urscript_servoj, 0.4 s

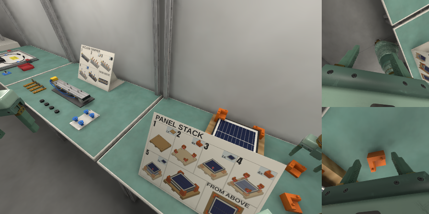R joints 75 97 -113 74 -91 60 27, 216 -694 63, 0 -1 -100, -95 -32 1, 76. L joints 114 57 -105 101 138 -111 78, 456 316 315, 0 0 -100, -1 -100 0, 77. Torso joints 430. Base. Camera 119 -22 615, 72 -20 -66, -26 -96 0
servoj([1.3144, 1.6882, -1.9747, 1.2872, -1.5842, 1.0491, 0.4660]) # right
rq_move(78) # right
servoj([1.9968, 0.9967, -1.8295, 1.7586, 2.4011, -1.9320, 1.3565]) # left
rq_move(78) # left
set_torso([0.430])
set_base([0.000, 0.000, 0.0000])

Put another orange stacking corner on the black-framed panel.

servoj([1.2966, 1.6742, -1.9996, 1.3022, -1.5679, 1.0067, 0.5134]) # right
servoj([1.9964, 0.9961, -1.8295, 1.7577, 2.4011, -1.9319, 1.3561]) # left
